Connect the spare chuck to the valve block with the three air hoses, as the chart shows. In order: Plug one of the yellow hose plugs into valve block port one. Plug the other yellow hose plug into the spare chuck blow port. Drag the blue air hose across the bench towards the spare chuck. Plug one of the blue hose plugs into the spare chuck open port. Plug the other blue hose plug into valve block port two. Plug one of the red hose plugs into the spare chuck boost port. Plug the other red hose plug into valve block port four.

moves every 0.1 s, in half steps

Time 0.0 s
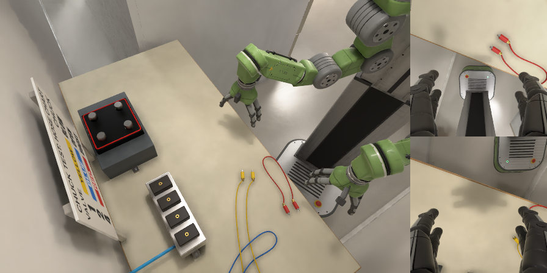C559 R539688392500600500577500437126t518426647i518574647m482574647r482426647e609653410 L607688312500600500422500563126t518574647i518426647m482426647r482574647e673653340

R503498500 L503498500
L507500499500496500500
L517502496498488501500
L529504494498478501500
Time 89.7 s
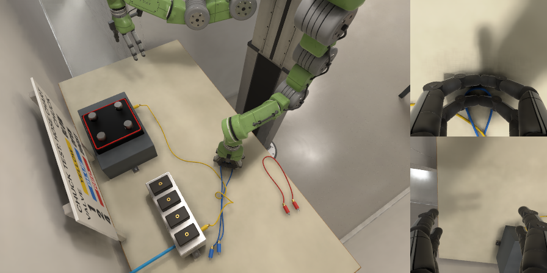C559 R426676468500600500564500423126t518426647i518574647m482574647r482426647e498640473 L529723354501600499596499473000t518508630i518496631m482494631r482506631e587675403

L509502535501494502500
L506502535500492500500
L506502535502490499500
L507502536502490499500
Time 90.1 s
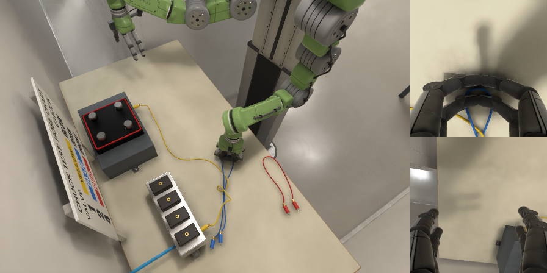C559 R426676468500600500564500423126t518426647i518574647m482574647r482426647e498640473 L530723362501600499598499479000t518508630i518496631m482494631r482506631e592675405

L507500536501492502500
L506500532501492502500
L505500527500492500500
L504500523502494499500
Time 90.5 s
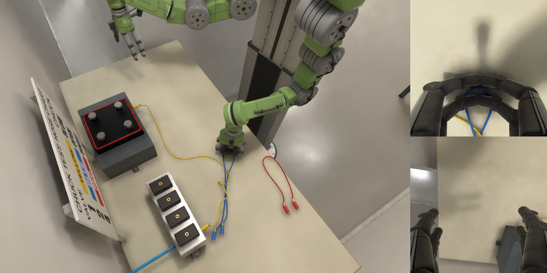C559 R426676468500600500564500423126t518426647i518574647m482574647r482426647e498640473 L531723368501600499599499485000t518508630i518496631m482494631r482506631e596675407

L503500516503494500500
L503500510
hold
hold
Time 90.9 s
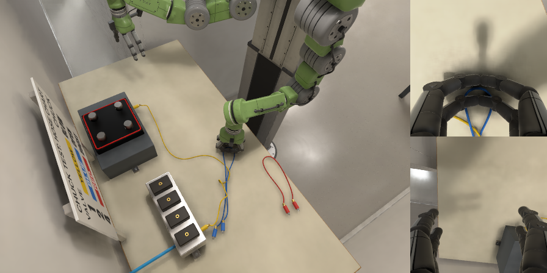C559 R426676468500600500564500423126t518426647i518574647m482574647r482426647e498640473 L531723370501600500599499487000t518508630i518496631m482494631r482506631e598674407

hold
L501500504
L502500509498498501500
L503502513498496501500
L502500514500494500500
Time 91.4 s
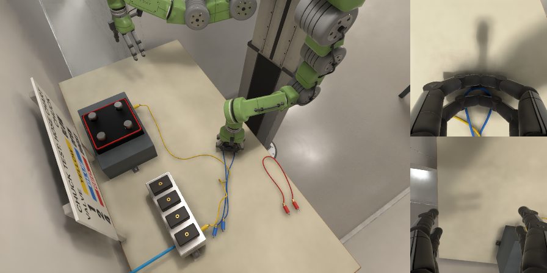C559 R426676468500600500564500423126t518426647i518574647m482574647r482426647e498640473 L532723371500600499599500489000t518508630i518496631m482494631r482506631e599674407

L500500513
L500500513500496500500
L500500513500496500500
L500500513501496502500
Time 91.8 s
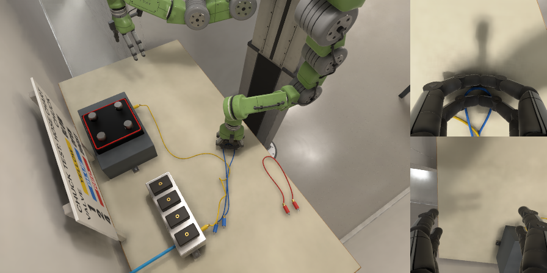C559 R426676468500600500564500423126t518426647i518574647m482574647r482426647e498640473 L531723374501600499600499492000t518508630i518496631m482494631r482506631e600674407

L500500513501496502500
L502502512500496500500
L502502512500496500500
L502500512500496500500
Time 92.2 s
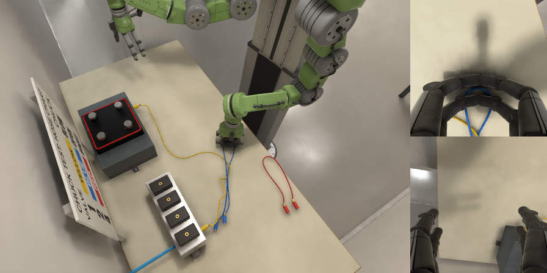C559 R426676468500600500564500423126t518426647i518574647m482574647r482426647e498640473 L531723376500600499600500495000t518508630i518496631m482494631r482506631e601674407

L502500512500496500500
L502500512500496500500
L502500514501496502500
L502500514501496502500
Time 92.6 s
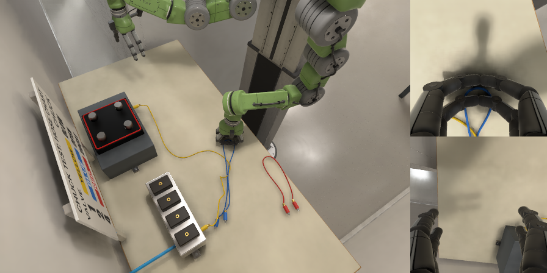C559 R426676468500600500564500423126t518426647i518574647m482574647r482426647e498640473 L531723379500600499600500498000t518508630i518496631m482494631r482506631e603674406

L502500512500496500500
L502500512500496500500
L502500514500496500500
L500500513500496500500
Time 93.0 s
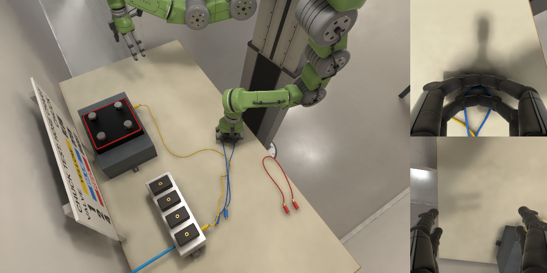C559 R426676468500600500564500423126t518426647i518574647m482574647r482426647e498640473 L531723382500600499600500501000t518508630i518496631m482494631r482506631e604674405

L502500512
L502500512501496502500
L502500512
L499500511500496500500
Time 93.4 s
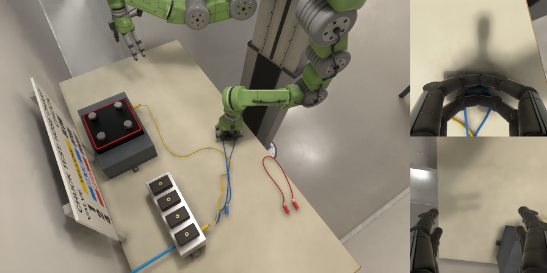C559 R426676468500600500564500423126t518426647i518574647m482574647r482426647e498640473 L531723384500600499600500504000t518508630i518496631m482494631r482506631e605673405

L499500511
L499500511502498499500
L500500513502498499500
L500500513501496502500
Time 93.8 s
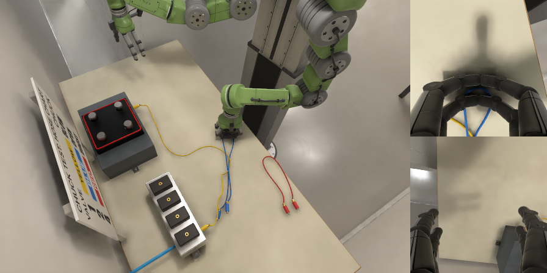C559 R426676468500600500564500423126t518426647i518574647m482574647r482426647e498640473 L531723386501600499600499506000t518508630i518496631m482494631r482506631e605674403

L500500513
L499500511500498500500
L499500511500498500500
L499500511500498500500
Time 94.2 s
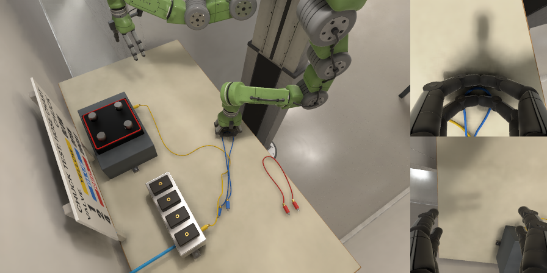C559 R426676468500600500564500423126t518426647i518574647m482574647r482426647e498640473 L530723389500600500600500508000t518508630i518496631m482494631r482506631e605674402

L499500511500496500500
L499500511
L499500514
L499500514501498502500
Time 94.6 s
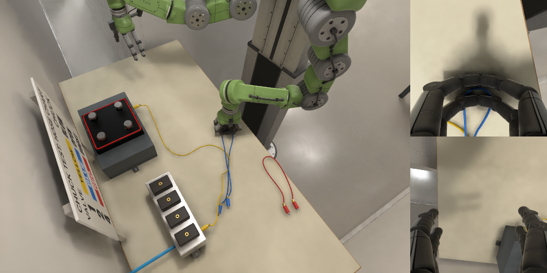C559 R426676468500600500564500423126t518426647i518574647m482574647r482426647e498640473 L530723391501600499600499509000t518508630i518496631m482494631r482506631e605674401

L500500513
L500500513500498500500
L499500514500498500500
L498500513500498500500
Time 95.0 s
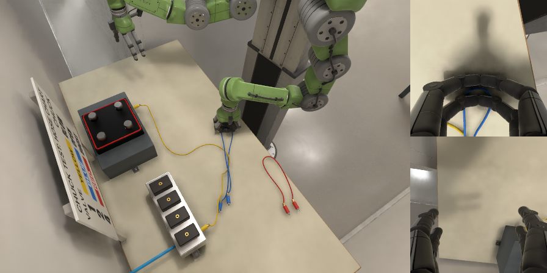C559 R426676468500600500564500423126t518426647i518574647m482574647r482426647e498640473 L529723394500600499599500511000t518508630i518496631m482494631r482506631e605674400

L499500511500498500500
L500500513500498500500
L500500513
L499500511501498502500
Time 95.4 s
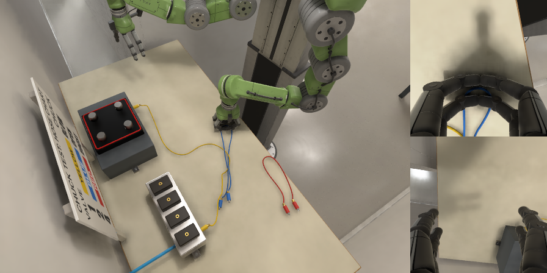C559 R426676468500600500564500423126t518426647i518574647m482574647r482426647e498640473 L529723397501600499599500512000t518508630i518496631m482494631r482506631e605674399

L499500511
L499502511500498500500
L499502511500496500500
L498500513
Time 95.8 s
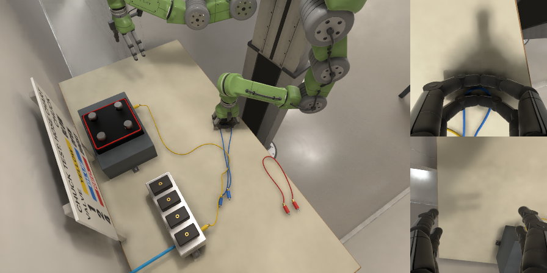C559 R426676468500600500564500423126t518426647i518574647m482574647r482426647e498640473 L528723399500600499599500514000t518508630i518496631m482495631r482506631e604674398

L498500513
L499502511
L499502511500498500500
L499500511
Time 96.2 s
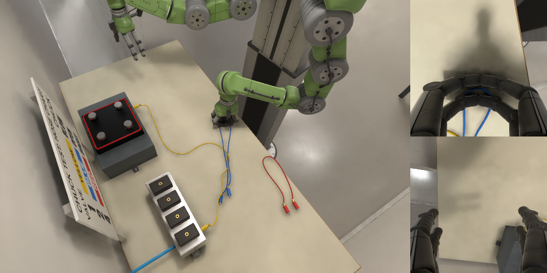C559 R426676468500600500564500423126t518426647i518574647m482574647r482426647e498640473 L528723401500600499599500515000t518508630i518496631m482495631r482506631e603674397

L499500511502498499500
L499500511
L499500511501498502500
L499500511
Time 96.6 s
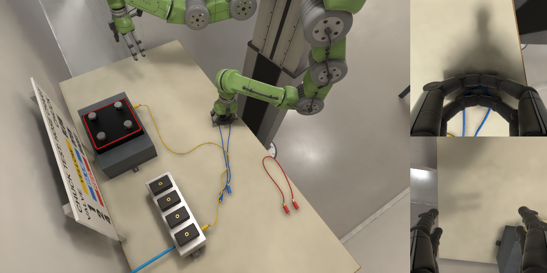C559 R426676468500600500564500423126t518426647i518574647m482574647r482426647e498640473 L527723404501600500599500517000t518508630i518496631m482495631r482506631e602675396

L499500511500498500500
L498500510500498500500
L496500511500498500500
L498500513
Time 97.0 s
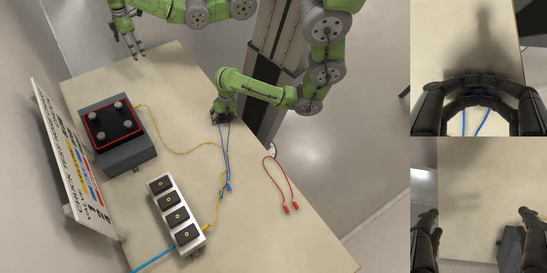C559 R426676468500600500564500423126t518426647i518574647m482574647r482426647e498640473 L526723406501600499598500518000t518508630i518496631m482495631r482506631e601675396

L498500513500498500500
L499500511
L499500511
L499500511
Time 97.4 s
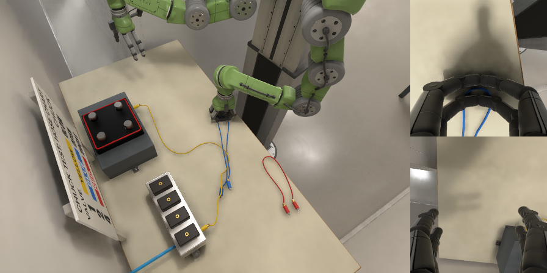C559 R426676468500600500564500423126t518426647i518574647m482574647r482426647e498640473 L526723408501600499598500519000t518508630i518496631m482495631r482506631e600675395

L498500513501498502500
L498502513
L499502511
L499500511500498500500
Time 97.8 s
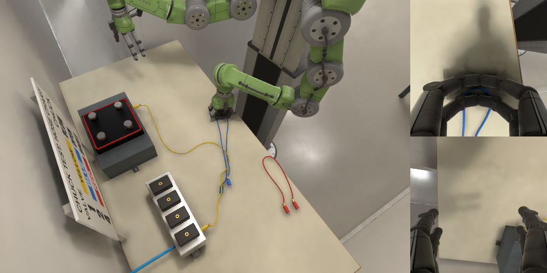C559 R426676468500600500564500423126t518426647i518574647m482574647r482426647e498640473 L525723411500600499598500520000t518508630i518496631m482495631r482506631e598676395

L498500513
L496502511
L496500511
L496500511
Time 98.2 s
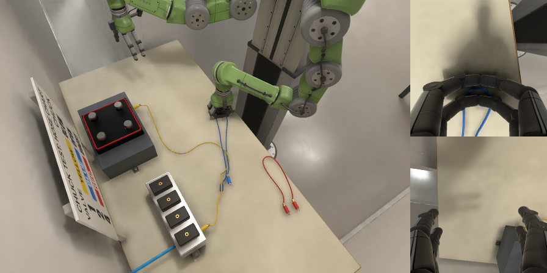C559 R426676468500600500564500423126t518426647i518574647m482574647r482426647e498640473 L524723413500600499598500521000t518508630i518496631m482495631r482506631e597676395

L496502511
L498500510
L499500511500498500500
L499500511
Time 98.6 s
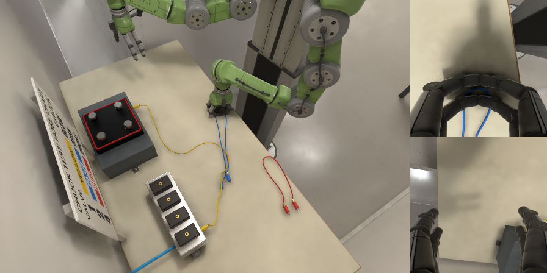C559 R426676468500600500564500423126t518426647i518574647m482574647r482426647e498640473 L523723415500600499598500521000t518508630i518496631m482495631r482506631e595676395

L498500510
L496500511
L496500511
hold
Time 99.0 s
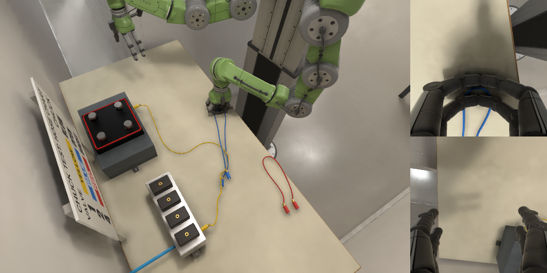C559 R426676468500600500564500423126t518426647i518574647m482574647r482426647e498640473 L522723418500600499598500521000t518508630i518496631m482495631r482506631e593676395

hold
hold
L503500503
L501500507503500500500
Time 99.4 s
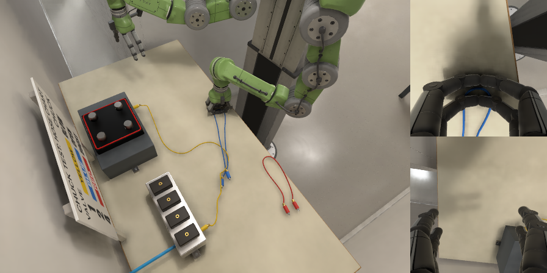C559 R426676468500600500564500423126t518426647i518574647m482574647r482426647e498640473 L522723418500600499598500521000t518508630i518496631m482495631r482506631e593676395

L499500511
L498500513503502500500
L498500513
L499500511
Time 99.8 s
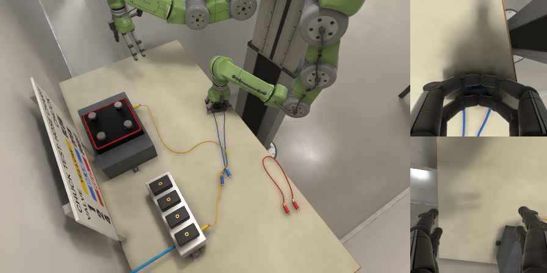C559 R426676468500600500564500423126t518426647i518574647m482574647r482426647e498640473 L521723421500600501598499520000t518508630i518496631m482495631r482506631e592677395

L499500511
L499500511500502500500
L500500513
L499500511
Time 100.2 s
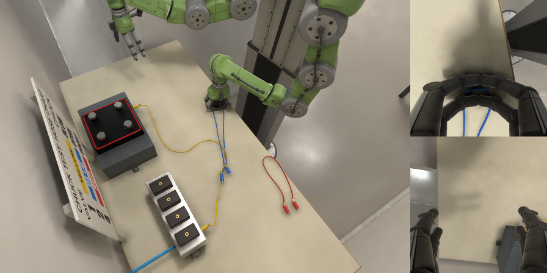C559 R426676468500600500564500423126t518426647i518574647m482574647r482426647e498640473 L521723423501600501598499520000t518508630i518496631m482495631r482506631e591677395

L499500511
L499500511
L499500511501502502500
L498500513
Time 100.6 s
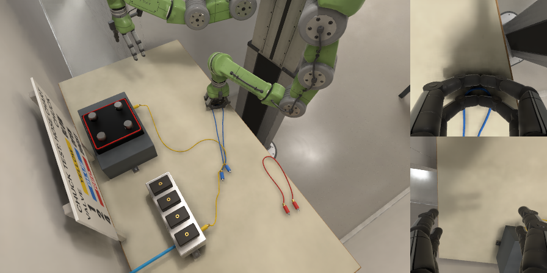C559 R426676468500600500564500423126t518426647i518574647m482574647r482426647e498640473 L520723425500600501598500519000t518508630i518496631m482495631r482506631e589677395

L498500513
L499500511500502500500
L499498511
L496498511
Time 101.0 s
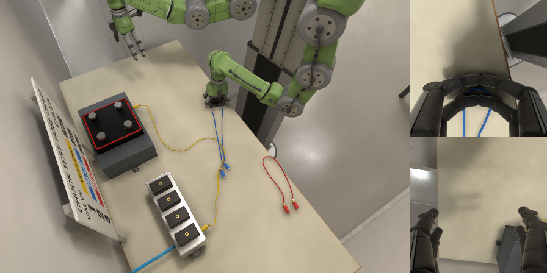C559 R426676468500600500564500423126t518426647i518574647m482574647r482426647e498640473 L519722428500600501598500518000t518508630i518496631m482495631r482506631e588677396

L496500511
L499500511
L499500511500502500500
L498500510
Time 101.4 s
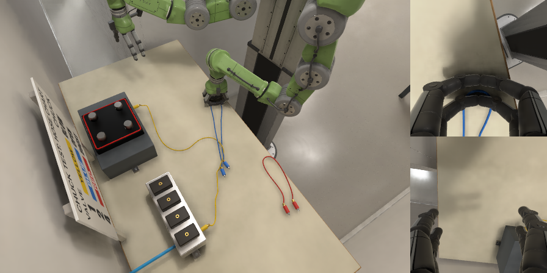C559 R426676468500600500564500423126t518426647i518574647m482574647r482426647e498640473 L518723430500600501599499517000t518508630i518496631m482495631r482506631e586677397

L496498511
L496498511
L498500510
L498500510500502500500
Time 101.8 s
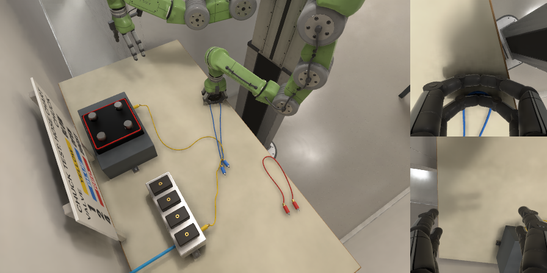C559 R426676468500600500564500423126t518426647i518574647m482574647r482426647e498640473 L517723432501600501599499517000t518508630i518496631m482495631r482506631e584677398

L496500511
L496500511
L496500511
L496498511501502502500
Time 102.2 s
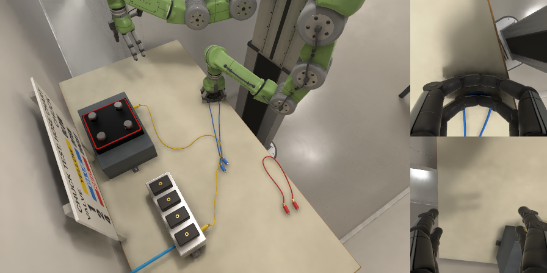C559 R426676468500600500564500423126t518426647i518574647m482574647r482426647e498640473 L516722435501600501599499516000t518508630i518496631m482495631r482506631e582677399

L496498511
L496500511
L498500510
L497500508
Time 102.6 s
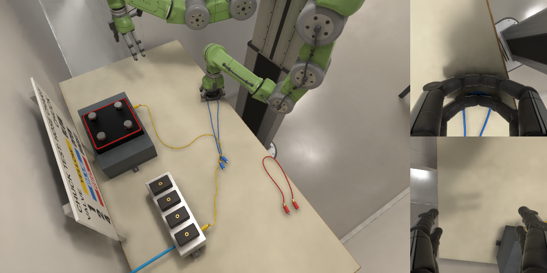C559 R426676468500600500564500423126t518426647i518574647m482574647r482426647e498640473 L515722437500600501599500515000t518508630i518496631m482495631r482506631e580677400

L495500510500502500500
L495500510
L495500510
L495500510
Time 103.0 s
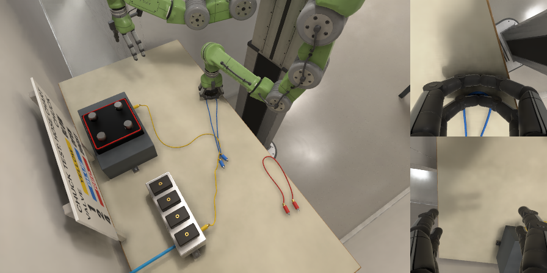C559 R426676468500600500564500423126t518426647i518574647m482574647r482426647e498640473 L513722439500600501599500514000t518508630i518496631m482495631r482506631e578677401

L495500510
L494500508
L494500508
L495500510500502500500
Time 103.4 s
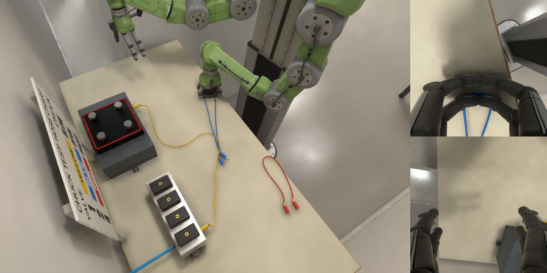C559 R426676468500600500564500423126t518426647i518574647m482574647r482426647e498640473 L512722441500600501599499514000t518508630i518496631m482495631r482506631e576677402

L495500510
L494500508
L494500508
L495500510
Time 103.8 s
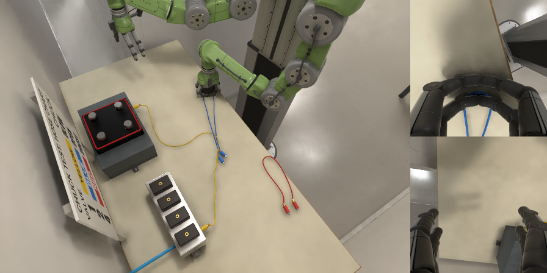C559 R426676468500600500564500423126t518426647i518574647m482574647r482426647e498640473 L510722443501600501599499514000t518508630i518496631m482495631r482506631e574677403

L495500510
L494500508
L494500508
L494500508
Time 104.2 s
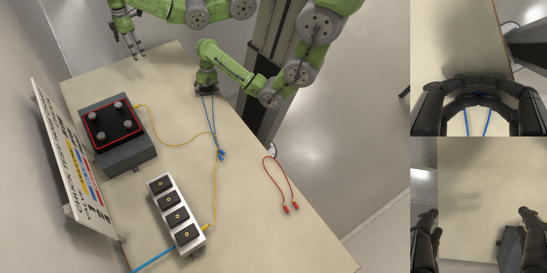C559 R426676468500600500564500423126t518426647i518574647m482574647r482426647e498640473 L508723445501600501599499514000t518508630i518496631m482495631r482506631e572677405

L492500506501502502500
L492500506
L495500507
L495500507
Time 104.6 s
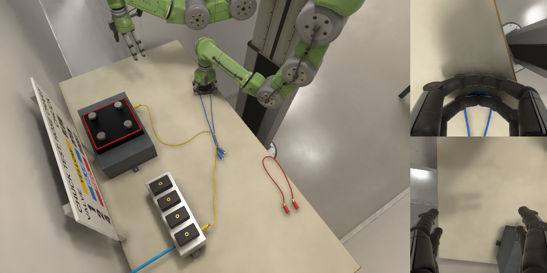C559 R426676468500600500564500423126t518426647i518574647m482574647r482426647e498640473 L507723446500600501599500513000t518508630i518496631m482495631r482506631e571676406

L492500506
L491500508
L492500506
L492500506
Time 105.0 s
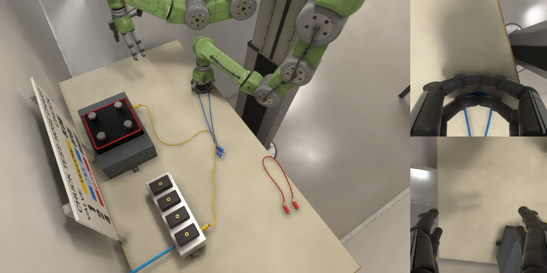C559 R426676468500600500564500423126t518426647i518574647m482574647r482426647e498640473 L504723447500600501599500513000t518508630i518496631m482495631r482506631e569676407

L492500506
L492500506
L492500506500502500500
L492500506
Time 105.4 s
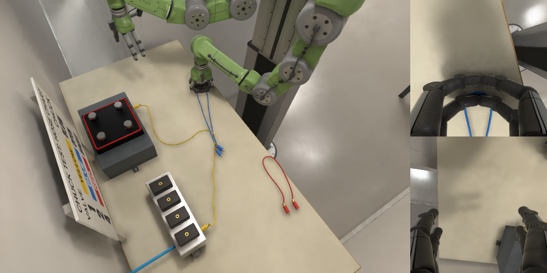C559 R426676468500600500564500423126t518426647i518574647m482574647r482426647e498640473 L502723449500600501599500512000t518508630i518496631m482495631r482506631e566675409

L492500506
L492500506
L492500506
L492500506
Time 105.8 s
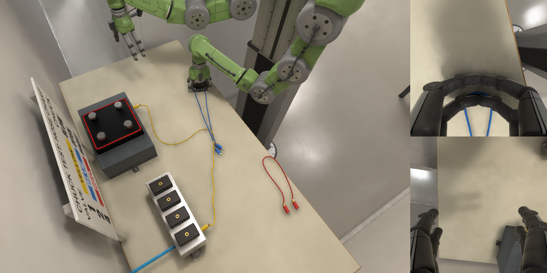C559 R426676468500600500564500423126t518426647i518574647m482574647r482426647e498640473 L500723450500600501599500512000t518508630i518496631m482495631r482506631e564675410

L491500505
L491500505
L491500505
L491498505
